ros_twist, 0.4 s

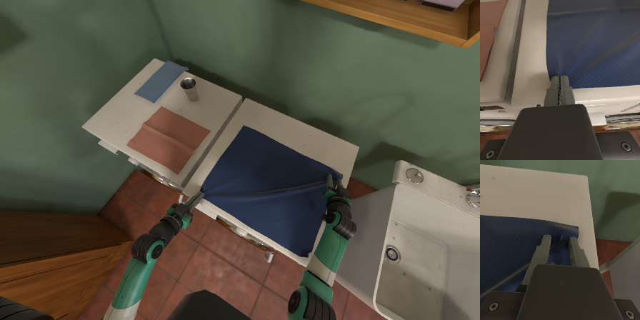R 585 -238 15, 82 0 -58, 0 -100 0, 28. L 260 216 18, 78 0 -62, 0 -100 0, 2. Base. Camera 249 27 669, 32 18 -93, 48 -88 0

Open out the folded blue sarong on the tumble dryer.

right_twist: {linear: {x: -0.014, y: -0.005, z: 0.055}, angular: {x: -0.01, y: -0.06, z: 0.00}}
right_gripper: {position: 0.025}
left_twist: {linear: {x: 0.000, y: 0.000, z: 0.000}, angular: {x: 0.00, y: 0.00, z: 0.00}}
left_gripper: {position: 0.000}
cmd_vel: {linear: {x: 0.000, y: 0.000}, angular: {z: 0.000}}
